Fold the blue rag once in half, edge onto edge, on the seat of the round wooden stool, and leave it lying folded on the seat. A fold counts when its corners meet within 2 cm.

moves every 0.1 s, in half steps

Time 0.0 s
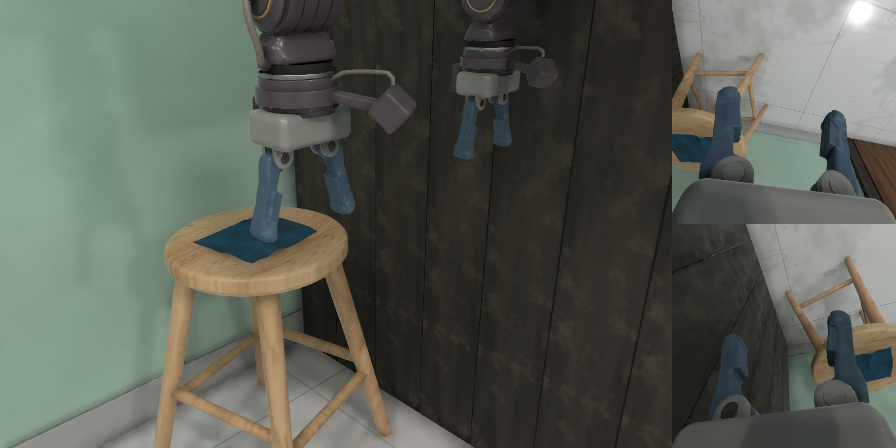C522 R549550430500600500427500432072e571440415 L495549365500600500427500432072e499435349

R500500500500500500460 L500500500500500500460
R494496500500488502460 L502496510502510500460
R484490500499468504460 L507492527504526499460
R471484501500448506460 L510486547506544500460
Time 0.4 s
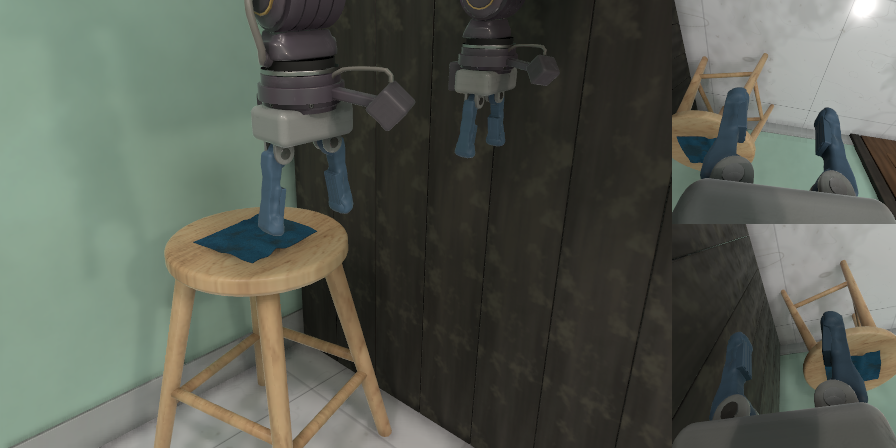C522 R547549430498600500435499424058e571439415 L495548368500600501421501439055e500434349

R464480503500436506460 L513484559506554500460
R462478504500428508465 L514482564509560502467
R461478502500426508500 L515482566508562500500
R459478500500424508500 L517482566508564500500
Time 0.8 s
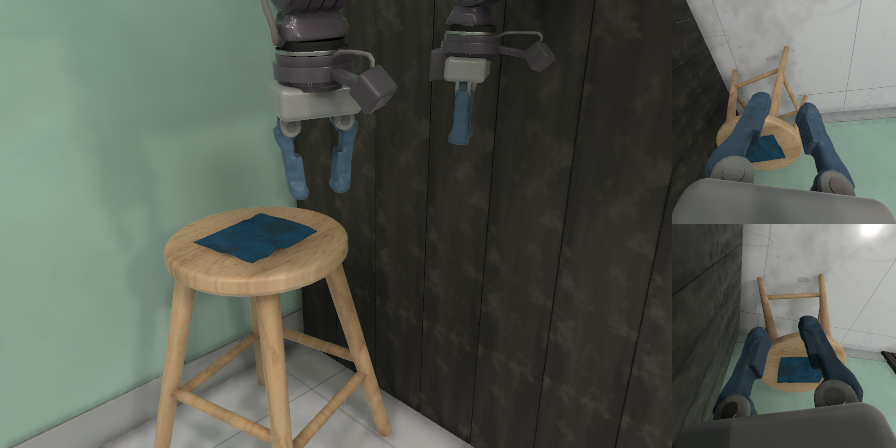C522 R540546430494600498473496404022e568438412 L498545379501600506404503471019e505433353

R461480500500424508500 L517482566508564500500e517502510
R459482500501424510500 L517484566510564499500e510506506
R461482500498424509500 L515484566511564501500e505510505
R459482500498424509500 L515486566511564501500e510512506
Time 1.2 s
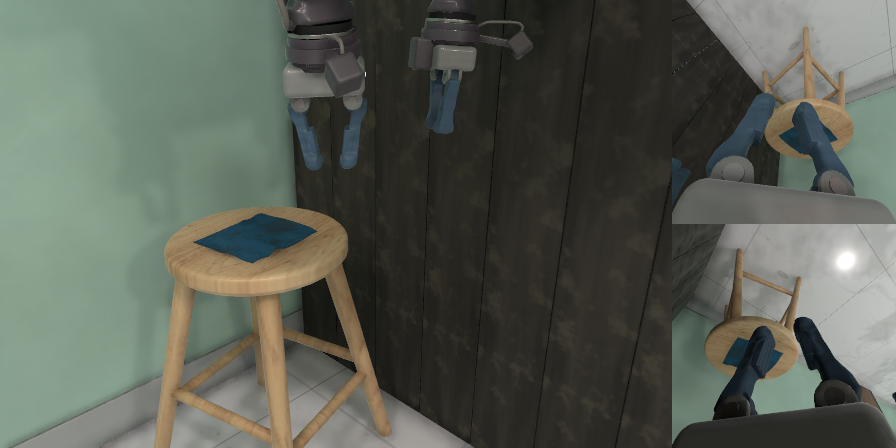C522 R533542430491599494520496402018e567438409 L501542391504599510401503511018e508434355

R461484502498424509500 L515486566508564500500e510516506
R461488500501426510500 L517488566508562500500e513522509
R461488500501426510500 L517488566508562500500
R465490499500432508500 L515492558508556500500
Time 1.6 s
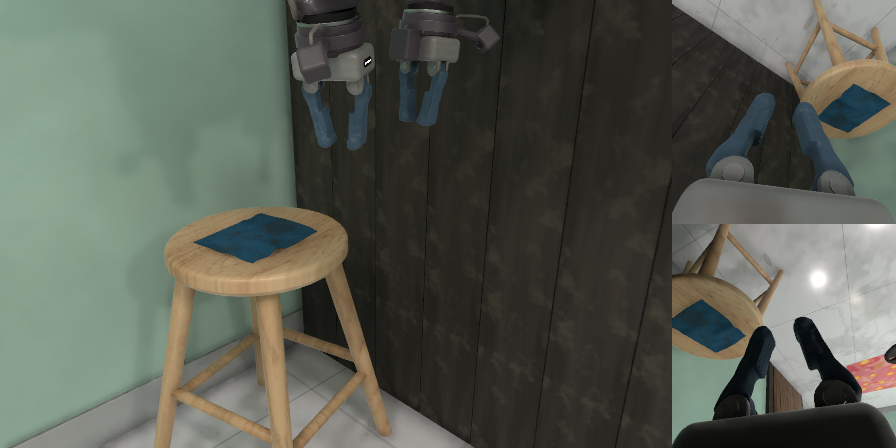C522 R526540430489599489561498421018e566441408 L503540402509599512412502548018e511438356

R471492501500444506500 L512494548508548500500
R482496501499462504500 L508496533506532500500
R490500501 L504500517
hold
